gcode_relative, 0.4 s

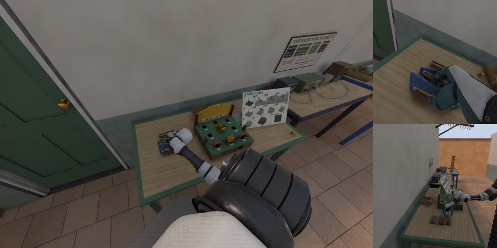R 468 -328 77, 12 27 -96, 91 -42 0, 31, tips 14 24 125, 24 70 125, 6 70 125, -9 40 66, -22 39 59. Base. Head -46 46. Camera 48 -62 784, 48 -50 -72, -72 -70 0

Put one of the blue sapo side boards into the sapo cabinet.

G91 G1 X0.0 Y0.0 Z0.0 A0.0 B0.0 C0.0 S21.9
M100 (thumb) 0.8 6.1 0.0
M100 (index) -1.0 -4.1 0.0
M100 (middle) 0.0 -5.1 0.0
